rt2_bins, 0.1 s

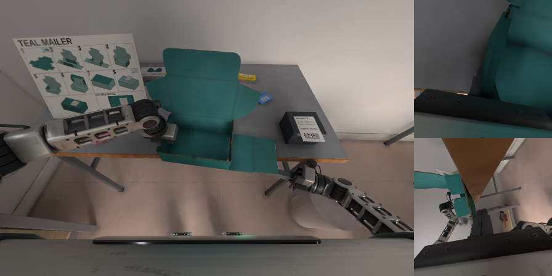R 319 -237 -15, 37 91 -18, -2 -19 -98, 0. L 428 150 20, 22 -3 -97, -14 -99 0, 9. Base. Head 0 56. Camera 111 0 515, 56 0 -83, 0 -100 0

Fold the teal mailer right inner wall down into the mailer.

0 128 129 135 124 130 128 244 128 128 128 128 128 128 239 128 128 128 128 128
